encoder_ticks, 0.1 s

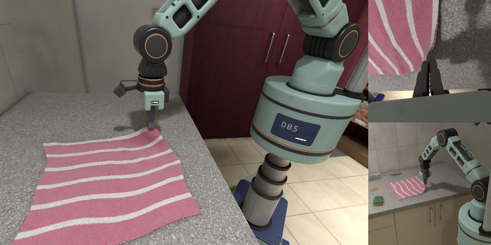R joints 33 54 -1 83 2 43 1, 559 -353 952, 0 0 -100, -59 -81 0, 2. Torso joints 254. Camera 919 -46 1242, -77 -43 -48, -53 84 10
2421,2660,2031,2992,2068,2539,2064,2,254

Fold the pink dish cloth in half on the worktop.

2351,2669,2001,2905,2048,2626,2130,0,254
